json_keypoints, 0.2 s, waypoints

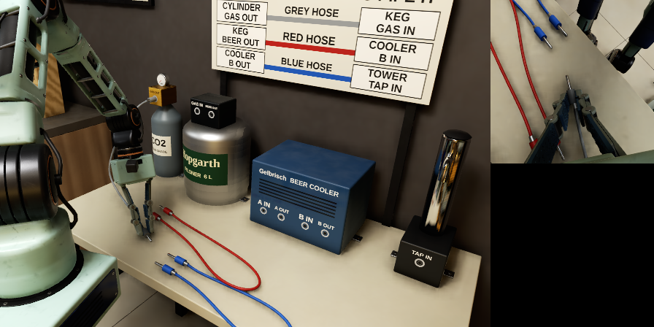R 420 40 788, -23 -26 -94, -74 67 0, 15. Base. Camera -338 -428 1358, 88 24 -41, 27 -96 3
{"arm": {"points": [447.5, 70.8, 900.5, 432.6, 28.5, 787.9, 406.8, 51.7, 787.9]}, "base": [0.0, 0.0, 0.000]}

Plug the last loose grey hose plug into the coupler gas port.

{"arm": {"points": [447.5, 70.3, 930.6, 427.1, 33.4, 817.9, 412.3, 46.8, 817.9]}, "base": [-0.5, 0.1, 0.000]}
